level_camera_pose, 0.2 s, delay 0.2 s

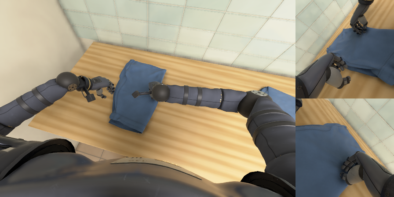R 26 597 360, 0 100 1, -10 -1 100, 9, tips 15 35 124, 21 59 125, 4 58 125, -13 53 121, -28 55 110. L -216 554 345, 0 100 0, -68 0 -73, 25, tips 15 -26 124, 21 -67 125, 4 -67 125, -13 -67 122, -27 -69 109. Base. Head 9 60. Camera 1414, 0 87 50, 100 0 0
R507649340500600501490499600009t500500500i500500500m500500500r500500500l500500500 L446639336500600500432500427025t500500500i500500500m500500500r500500500l500500500 B500500500 E500500

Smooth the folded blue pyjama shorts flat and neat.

R507650340500600500490500600011t500498500i500501501r500501500l500501500 L455637326500600500432500427025t500499500m501500500r501500499l500501501
